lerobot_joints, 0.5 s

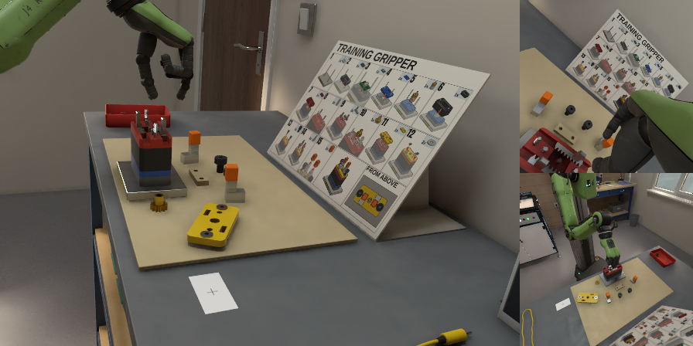R joints 22 18 108 -97 17, 549 -304 182, -4 -12 -99, 93 -36 0, 17, tips 15 24 124, 15 70 126, 7 43 74, -10 40 66. Torso joints 816. Base. Camera 127 -942 340, 67 65 -36, 72 -69 9
{"j1.pos": 21.8, "j2.pos": 18.3, "j3.pos": 108.1, "j4.pos": -96.9, "j5.pos": 16.7, "grip.pos": 18, "thumb_x.pos": 14.9, "thumb_y.pos": 24.3, "thumb_z.pos": 124.5, "index_x.pos": 15.4, "index_y.pos": 69.7, "index_z.pos": 126.0, "middle_x.pos": 6.7, "middle_y.pos": 42.9, "middle_z.pos": 73.9, "ring_x.pos": -9.9, "ring_y.pos": 40.2, "ring_z.pos": 65.9, "t1.pos": 816.5, "forward.pos": 0.0, "left.pos": 0.0, "turn_left.pos": 0.0}

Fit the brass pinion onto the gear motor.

{"j1.pos": 22.0, "j2.pos": 18.1, "j3.pos": 107.8, "j4.pos": -96.9, "j5.pos": 16.6, "grip.pos": 18, "thumb_x.pos": 15.1, "thumb_y.pos": 24.3, "thumb_z.pos": 124.5, "index_x.pos": 15.0, "index_y.pos": 70.1, "index_z.pos": 125.9, "middle_x.pos": 6.7, "middle_y.pos": 42.7, "middle_z.pos": 73.7, "ring_x.pos": -9.9, "ring_y.pos": 40.2, "ring_z.pos": 66.0, "t1.pos": 816.5, "forward.pos": -8.5, "left.pos": 0.6, "turn_left.pos": -7.8}
